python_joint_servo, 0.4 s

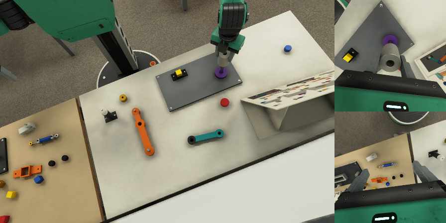R joints 112 64 -78 126 118 -109 67, 399 -290 320, 0 0 -100, 0 100 0, 110. L joints 91 90 -84 110 92 -96 -26, 445 547 154, 1 0 -100, 71 71 0, 46. Torso joints 562. Camera 899 310 891, -36 -5 -93, 23 96 -14
right.servo_j([1.959, 1.125, -1.363, 2.192, 2.053, -1.910, 1.169])
right.gripper.move(0.110)
left.servo_j([1.581, 1.577, -1.470, 1.914, 1.605, -1.667, -0.450])
left.gripper.move(0.046)
torso.move(0.562)

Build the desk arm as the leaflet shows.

left.servo_j([1.562, 1.580, -1.480, 1.918, 1.595, -1.640, -0.449])
left.gripper.move(0.036)
